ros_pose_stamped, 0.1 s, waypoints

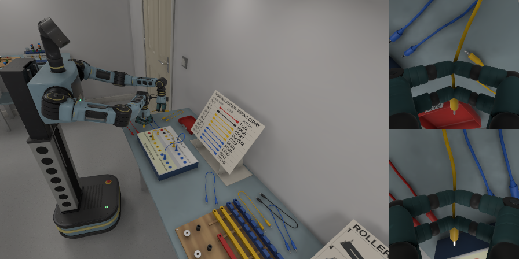R 461 73 40, 2 6 -100, 99 -17 1, 0, tips 19 -4 110, 19 6 110, -19 6 108, -19 -7 108. L 592 157 75, -1 -14 -99, 31 94 -13, 0, tips 19 5 109, 19 -6 109, -19 -6 108, -19 7 108. Base. Camera 405 -1135 862, 27 77 -58, 96 -27 9
right_pose: {position: {x: 0.4614, y: 0.0728, z: 0.0396}, orientation: {x: -0.765, y: -0.644, z: -0.025, w: 0.017}}
right_gripper: {position: 0.0000}
right_thumb: {thumb_x: 0.0186, thumb_y: -0.0043, thumb_z: 0.1099}
right_index: {index_x: 0.0186, index_y: 0.0059, index_z: 0.1103}
right_middle: {middle_x: -0.0186, middle_y: 0.0059, middle_z: 0.1077}
right_ring: {ring_x: -0.0186, ring_y: -0.0066, ring_z: 0.1076}
left_pose: {position: {x: 0.5918, y: 0.1567, z: 0.0750}, orientation: {x: 0.156, y: 0.985, z: -0.069, w: 0.004}}
left_gripper: {position: 0.0000}
left_thumb: {thumb_x: 0.0186, thumb_y: 0.0049, thumb_z: 0.1088}
left_index: {index_x: 0.0186, index_y: -0.0064, index_z: 0.1087}
left_middle: {middle_x: -0.0186, middle_y: -0.0064, middle_z: 0.1075}
left_ring: {ring_x: -0.0186, ring_y: 0.0066, ring_z: 0.1075}
base: {forward: 0.0000, left: 0.0000, turn_left: 0.000}

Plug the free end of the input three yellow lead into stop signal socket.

right_pose: {position: {x: 0.4693, y: 0.0738, z: 0.0995}, orientation: {x: -0.786, y: -0.616, z: -0.049, w: 0.016}}
right_gripper: {position: 0.0005}
right_thumb: {thumb_x: 0.0186, thumb_y: 0.0094, thumb_z: 0.0964}
right_index: {index_x: 0.0186, index_y: -0.0155, index_z: 0.0878}
right_middle: {middle_x: -0.0186, middle_y: -0.0110, middle_z: 0.0907}
right_ring: {ring_x: -0.0186, ring_y: 0.0104, ring_z: 0.0906}
left_pose: {position: {x: 0.5742, y: 0.1791, z: 0.1079}, orientation: {x: -0.073, y: 0.973, z: -0.220, w: -0.023}}
left_gripper: {position: 0.0001}
left_thumb: {thumb_x: 0.0186, thumb_y: -0.0071, thumb_z: 0.0977}
left_index: {index_x: 0.0186, index_y: 0.0107, index_z: 0.0926}
left_middle: {middle_x: -0.0186, middle_y: 0.0086, middle_z: 0.0935}
left_ring: {ring_x: -0.0186, ring_y: -0.0084, ring_z: 0.0935}
base: {forward: 0.0000, left: 0.0006, turn_left: 0.000}
